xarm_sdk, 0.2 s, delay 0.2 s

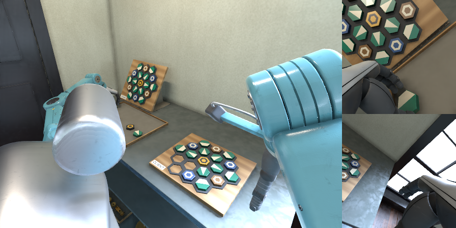R 482 -297 296, 0 0 -100, 100 0 0, 96, tips 15 -12 123, 21 106 124, 4 106 125. L 512 743 38, 0 0 -100, -93 -36 0, 49, tips 15 -15 124, 21 -79 125, 4 -79 125. Base. Camera 199 -374 550, 51 73 -46, 83 -56 3
right.set_servo_cartesian([481.6, -297.2, 295.6, -180.0, 0.0, 90.0])
right.set_gripper_position(850)
right.move_thumb(15.1, -11.9, 123.1)
right.move_index(21.2, 105.6, 124.3)
right.move_middle(4.1, 106.2, 125.3)
left.set_servo_cartesian([511.6, 742.5, 38.2, -179.8, 0.0, -68.7])
left.set_gripper_position(436)
left.move_thumb(15.2, -14.9, 124.4)
left.move_index(21.5, -79.1, 125.5)
left.move_middle(3.8, -79.1, 125.2)
base.move(0.0, 0.0, 0.0)

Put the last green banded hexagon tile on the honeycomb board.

left.set_servo_cartesian([510.6, 743.1, 28.8, -179.8, -0.1, -68.7])
left.set_gripper_position(442)
left.move_thumb(15.3, -14.4, 124.4)
left.move_index(21.4, -79.4, 125.5)
left.move_middle(3.7, -79.4, 125.2)
base.move(0.0, 0.1, 0.0)
